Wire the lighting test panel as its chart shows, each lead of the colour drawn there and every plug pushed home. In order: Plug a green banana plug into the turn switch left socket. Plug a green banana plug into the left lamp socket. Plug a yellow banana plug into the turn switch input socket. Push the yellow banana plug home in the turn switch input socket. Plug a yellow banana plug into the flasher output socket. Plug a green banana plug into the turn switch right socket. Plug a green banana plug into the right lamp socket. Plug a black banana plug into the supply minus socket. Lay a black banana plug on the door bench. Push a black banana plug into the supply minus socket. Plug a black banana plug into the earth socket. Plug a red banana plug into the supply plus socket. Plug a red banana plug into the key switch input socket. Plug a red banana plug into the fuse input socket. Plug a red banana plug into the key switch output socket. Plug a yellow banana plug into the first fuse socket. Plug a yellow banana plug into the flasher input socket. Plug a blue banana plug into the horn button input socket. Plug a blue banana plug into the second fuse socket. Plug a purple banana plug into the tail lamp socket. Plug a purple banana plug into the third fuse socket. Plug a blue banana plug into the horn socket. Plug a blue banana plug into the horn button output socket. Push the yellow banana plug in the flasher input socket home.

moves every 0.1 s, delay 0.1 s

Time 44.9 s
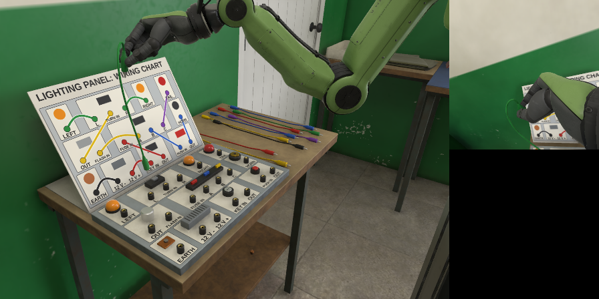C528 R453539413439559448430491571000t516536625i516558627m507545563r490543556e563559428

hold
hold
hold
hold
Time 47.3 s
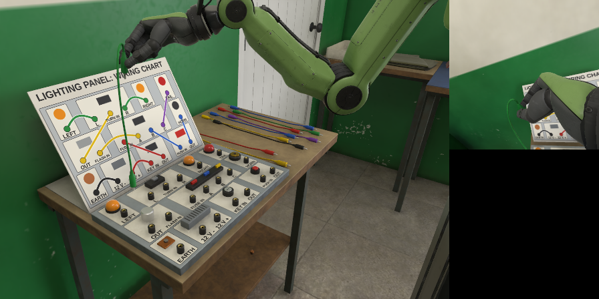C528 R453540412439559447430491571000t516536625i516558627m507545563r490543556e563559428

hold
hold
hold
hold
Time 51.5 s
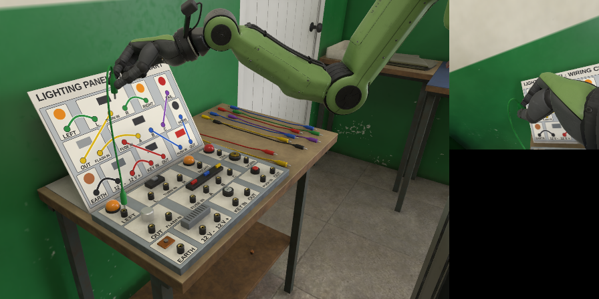C528 R447550413439559447430491571000t515537624i516558627m507545563r490543556e563559428

hold
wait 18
R500501500
hold
R499502501
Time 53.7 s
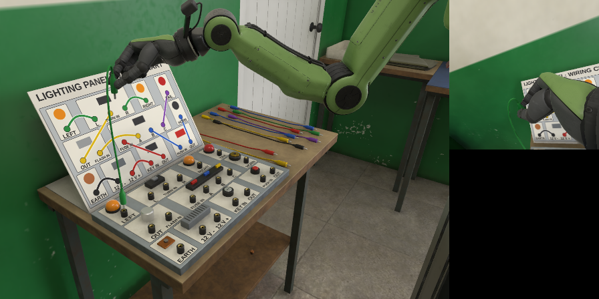C528 R447550413439559447430491571000t515537624i516558627m507545563r490543556e563559428

R499502501
R499501501
R499501501
hold
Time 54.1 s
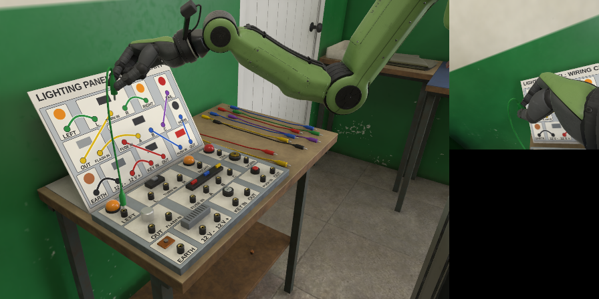C528 R446551413439559447430491571000t515537624i516558627m507545563r490543556e563559428

R499501501
hold
R499501501
Rt502514495i503483494
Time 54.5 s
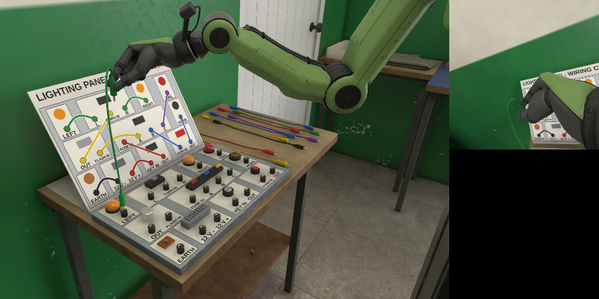C528 R446551414439559448430491571000t515537624i516558627m507545563r490543556e563559428

R500500500
hold
hold
hold
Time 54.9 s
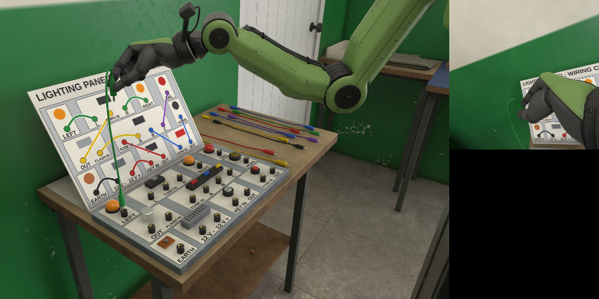C528 R446551414439559448430491571000t515536624i516558627m507545563r490543556e563559428

hold
hold
R500502500
R500503500
R501504500
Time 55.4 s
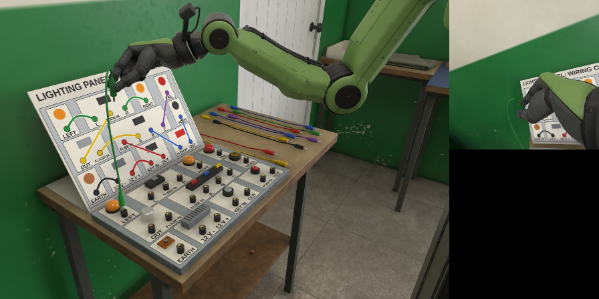C528 R446552414439559448430491571000t515536624i516558627m507545563r490543556e563559428

R501503501
R501503501
R500503501
R500504500500500499500
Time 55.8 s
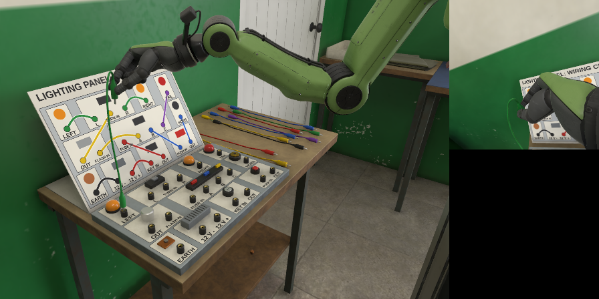C528 R446553414439559448430491571000t515536624i516558627m507545563r490543556e563559428

R501504500
R501503500
R500503501
R500503501
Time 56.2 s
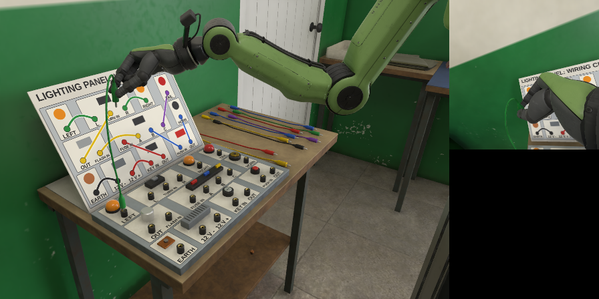C528 R446555414439560448430492571000t515536624i516558627m507545563r490543556e564560429

R500504500
hold
hold
hold
